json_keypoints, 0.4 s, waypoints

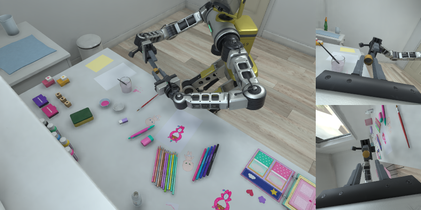R 425 216 160, -36 93 -6, 1 -5 -100, 39. L 415 288 161, 46 -89 3, -89 -46 7, 24. Camera 430 1083 837, -1 -65 -76, -100 3 -1
{"right": {"points": [468.9, 104.5, 167.1, 424.8, 217.6, 189.8, 425.5, 214.4, 131.0]}, "left": {"points": [360.4, 395.1, 157.6, 395.7, 278.4, 162.3, 435.0, 298.5, 159.0]}}

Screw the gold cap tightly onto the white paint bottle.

{"right": {"points": [472.7, 110.3, 159.3, 428.0, 221.8, 188.3, 428.2, 221.6, 129.3]}, "left": {"points": [361.6, 392.4, 159.7, 388.0, 273.7, 159.3, 425.1, 288.7, 159.2]}}
